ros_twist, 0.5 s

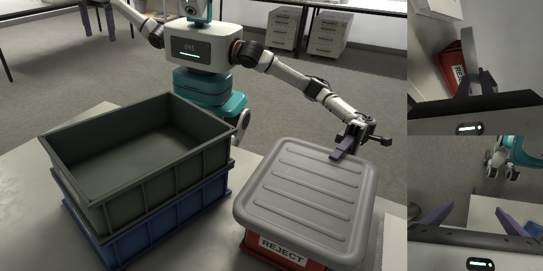R 343 -312 301, 0 0 -100, 0 100 0, 128. L 428 675 116, 98 -21 0, 0 0 100, 23. Camera 1174 689 651, -71 -42 -57, -52 86 1

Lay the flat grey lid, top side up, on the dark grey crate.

right_twist: {linear: {x: 0.000, y: 0.000, z: 0.000}, angular: {x: 0.00, y: 0.00, z: 0.00}}
right_gripper: {position: 0.128}
left_twist: {linear: {x: -0.005, y: -0.001, z: 0.053}, angular: {x: 0.00, y: -0.29, z: 0.00}}
left_gripper: {position: 0.000}
